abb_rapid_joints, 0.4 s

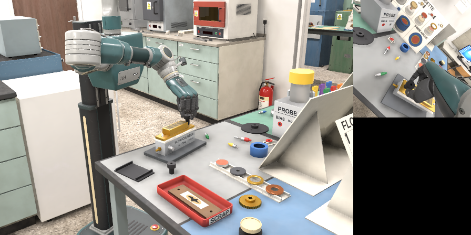R joints 110 42 -109 133 -120 81 -79, 451 -67 113, 0 0 -100, 100 -10 0, 12, tips 15 28 124, 15 65 125, 7 45 69, -10 42 61, -22 41 55. Torso joints 656. Base. Camera 1084 -1032 524, -54 77 -34, 82 57 -2
MoveAbsJ [110.4,42.2,-109.1,133.4,-119.9,81.0,-79.1], vmax, fine, tool0;
g_MoveTo 11.9;
Set_thumb [14.9,28.0,124.4];
Set_index [15.5,65.2,125.0];
Set_middle [6.7,44.5,69.1];
Set_ring [-9.7,42.0,61.4];
Set_little [-21.7,41.2,55.4];
Set_torso [656.3];
Set_base [0.0,0.0,0.0];

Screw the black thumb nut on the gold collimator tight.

MoveAbsJ [110.4,42.1,-109.0,133.4,-119.9,81.1,-79.1], vmax, fine, tool0;
g_MoveTo 16.4;
Set_thumb [5.6,25.8,124.4];
Set_index [25.4,67.7,125.1];
Set_middle [6.7,44.5,68.3];
Set_ring [-9.8,42.0,60.7];
Set_little [-21.0,41.3,54.6];
